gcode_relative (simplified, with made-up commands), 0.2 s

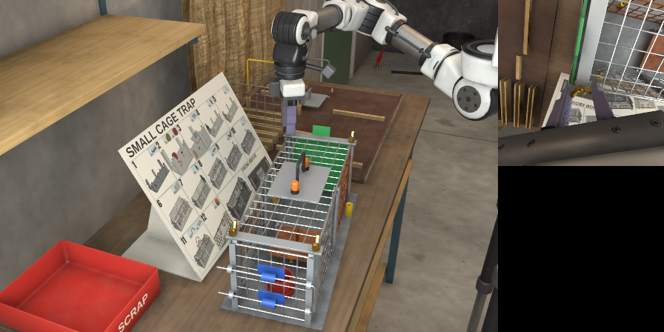R 634 191 180, 0 0 -100, -50 86 0, 31. Base. Camera 258 1240 732, 36 -78 -51, -91 -40 -2

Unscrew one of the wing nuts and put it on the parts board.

G91 G1 X-0.9 Y-0.4 Z0.1 A0.0 B0.0 C22.2 S0.0
